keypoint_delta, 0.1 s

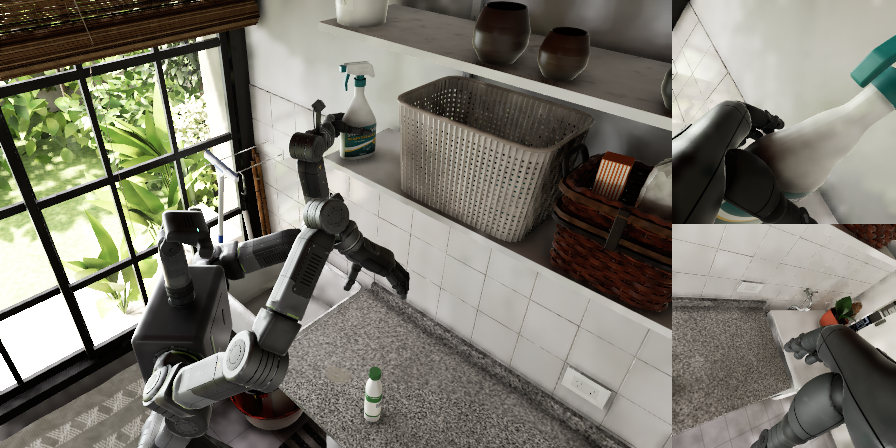R 87 754 832, 0 100 0, 100 0 -2, 96, tips 15 -12 123, 21 106 124, 4 106 125, -13 107 122, -28 104 102. L 64 598 1329, 90 16 40, 41 0 -91, 96, tips 15 12 123, 21 -104 125, 4 -106 126, -13 -106 122, -27 -101 104. Camera 1412, 0 58 82, 100 0 0

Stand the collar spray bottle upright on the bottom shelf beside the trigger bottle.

R500500500 L497499499t500500500i500498500m500500500r500500500l499497499
